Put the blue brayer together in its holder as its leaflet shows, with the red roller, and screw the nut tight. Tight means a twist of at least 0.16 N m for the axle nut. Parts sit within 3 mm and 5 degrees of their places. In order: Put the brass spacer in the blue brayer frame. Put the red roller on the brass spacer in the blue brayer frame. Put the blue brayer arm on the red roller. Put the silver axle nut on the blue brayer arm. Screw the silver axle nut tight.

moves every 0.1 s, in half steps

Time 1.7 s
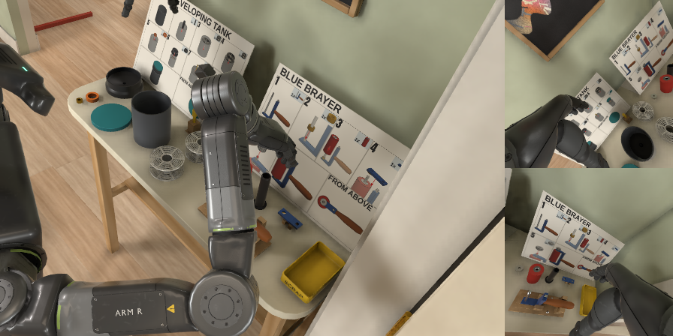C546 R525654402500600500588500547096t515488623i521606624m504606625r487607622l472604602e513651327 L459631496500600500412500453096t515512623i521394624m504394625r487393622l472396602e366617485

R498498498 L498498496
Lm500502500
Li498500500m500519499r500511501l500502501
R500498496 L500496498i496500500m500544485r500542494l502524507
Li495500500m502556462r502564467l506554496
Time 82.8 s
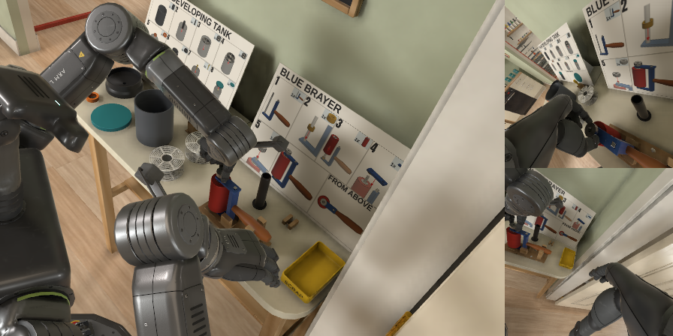C546 R513647334500600500589500545096t515488623i521606624m504606625r487607622l472604602e506641259 L511686424500600500517500401012t515472625i515434626m507457574r490460566l479461559e452618442

L498500500500554500500t501486495i502514495m500500497r500499498l500500498
L498500500500594500500t501478492i503522492r500500497e454494554
L496498500500616500500t501478493i504523492m500500497l501500497
L496496500500622500500i504522492m500500497r500500497e430512587
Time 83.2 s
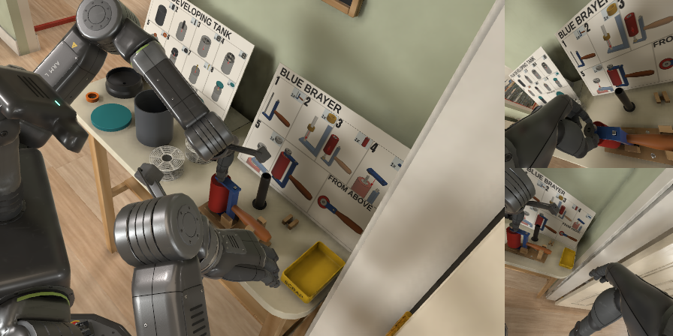C546 R513647334500600500589500545096t515488623i521606624m504606625r487607622l472604602e506641259 L511686424500600500466500406009t516470624i515437625m507456571r490460563l479460557e445617451

L496498502500622500500m500500497r500500497l501500498
L498498500500624500500i503520493m500500497l500500498e428544595
L496498500500620500500m500500497r500500497l500500498
L496498502498618500500e440564581
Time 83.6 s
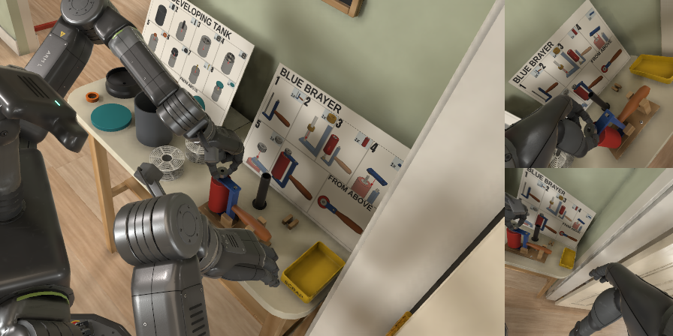C546 R512647334500600500589500545096t515488623i521606624m504606625r487607622l472604602e506642259 L511686423499600501408500460008t516470624i516437625m507456568r491460560l479460555e432624469

L496498504498610498500m500500497r500499497l500499498
L496498504498604498500
L496498502498600498500i503521492m500500497l500499498e490580544
L498498502498600500500t500480493m500499498r499499498e514594535
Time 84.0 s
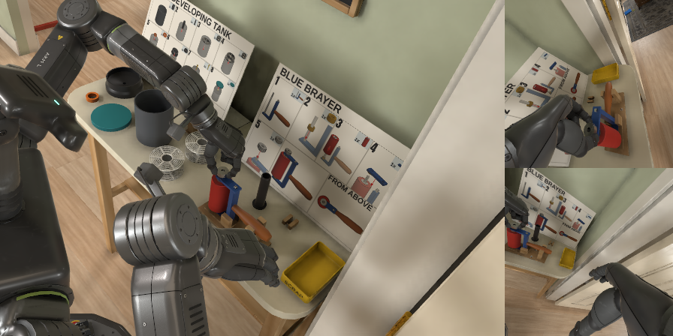C546 R512647334500600500589500545096t515488623i521606624m504606625r487607622l472604602e506642259 L511686423500600501404500529008t516470624i516437625m507456565r491459558l479459553e426638480

L498498502498602500500
L498498504498606500500r499499499l500499499
L498498502498610500500
L500498500498616500500e575540473
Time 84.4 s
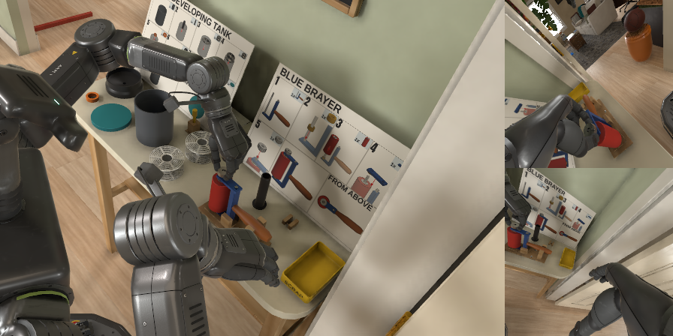C546 R512647334500600500589500545096t515488623i521606624m504606625r487607622l472604602e506642259 L510686424500600501445500584008t516470624i515437625m507455563r490458556l478458551e433652482

L500498500500620500500r500498499
L502498500500624500500
L502498498500620502500t499483494i503517494r500499500e597508430
L500498498498582502500t499494498i501506498r500501500
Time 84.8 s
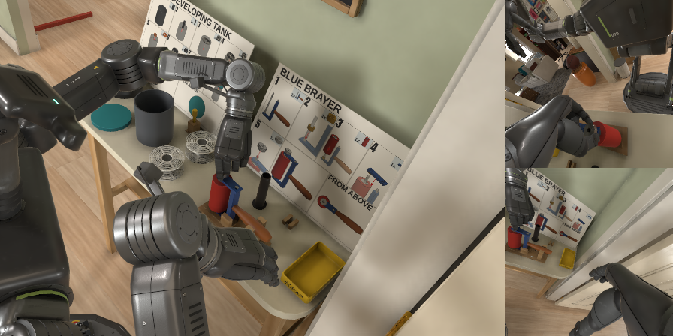C546 R512647334500600500589500545096t515488623i521606624m504606625r487607622l472604602e506641259 L510686424501600500522499598009t518470624i515437625m507455563r490457556l478458551e450657473

L500498496500540502500t499500500i500499500
Lt499501500i500498500r500501500
Lt499501500i500498500
Lt498501500i500498500
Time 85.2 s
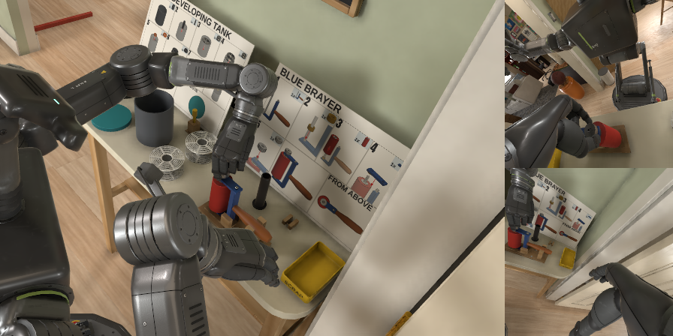C546 R512647334500600500589500545096t515488623i521606624m504606625r487607622l472604602e506641259 L510686424501600500539500592012t519473624i515435625m507455563r490458556l478458551e454656469

Lt498504500i500495500m500500501r500500501l500500501
L498498500t497506500i500494500m500501505r500502503l500502504
Li500494500m500500506r500501506l500501503
Lt499502500i500498500m499500506l501502505
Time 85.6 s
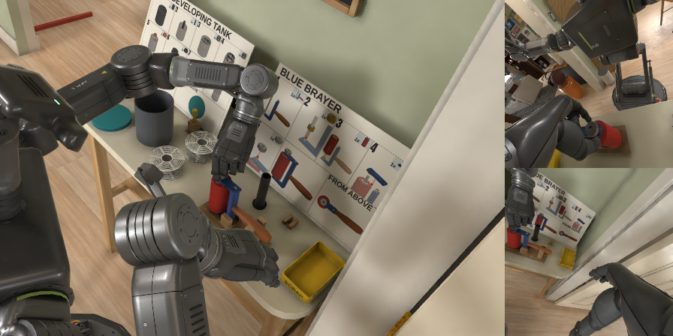C546 R513647334500600500589500545096t515488623i521606624m504606625r487607622l472604602e506641259 L511686424500600500539500592020t516478624i515429625m507456567r490460559l478460554e454656469

L496498500500478500500t499500500m499500506r500500503l500500503
L498498500500436500500r500500502l500500503
L498498502500398500500m500500502r500500502l500500502e421494560
L496496502500380498500m500500502r500500502
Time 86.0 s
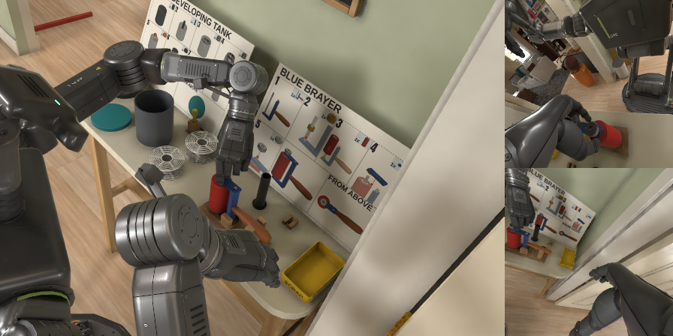C546 R513647334500600500589500545096t515488623i521606624m504606625r487607622l472604602e506641259 L511686423500600501504499600021t515478624i515428625m506456573r490460563l478460558e447656475

L496494500498376498500r500500502e404472552
L496496498498380498500r500500502l501500501
L498498498498384498500r500500502e427440517
L498498498500390498500
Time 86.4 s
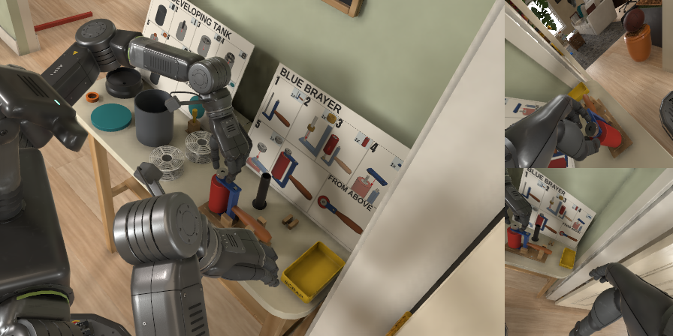C546 R512647334500600500589500545096t515488623i521606624m504606625r487607622l472604602e506641259 L511686424499600501431499572021t515478624i515428625m506456574r490460565l479460559e431649482

L498496498500398498500l500501501
L498500500500400498500e487434477
L500498500498402498500
L500498500500400500500
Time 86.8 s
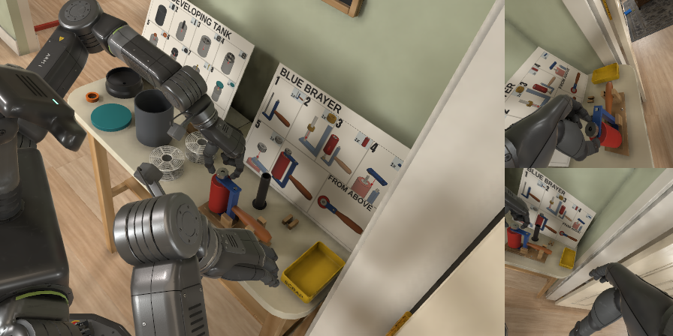C546 R512647334500600500589500545096t515488623i521606624m504606625r487607622l472604602e506642259 L511686424500600500401500513021t515478624i515428625m506456574r490460566l479461560e427636479

L500496500500392500500e539430440
L500496498500384500500
L498496498500380498500e564434411
L498498498502378500500
